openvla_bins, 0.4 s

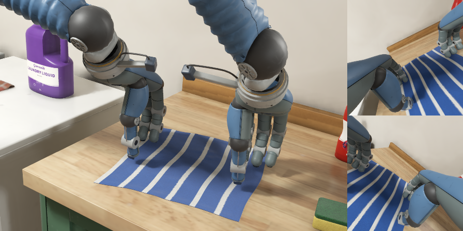R 148 99 976, -6 91 41, 37 -36 86, 60, tips 27 32 198, 37 117 200, 7 117 200, -22 118 194. L -71 54 1049, 0 92 38, -37 36 -86, 61, tips 26 -30 198, 37 -117 200, 7 -118 200, -22 -118 194. Camera 1428, 6 -91 -41

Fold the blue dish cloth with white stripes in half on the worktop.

127 136 132 128 128 128 95 127 128 128 128 128 128 128 128 128 128 128 128 128 136 131 128 128 128 95 128 126 128 128 128 128 128 129 128 128 128 128
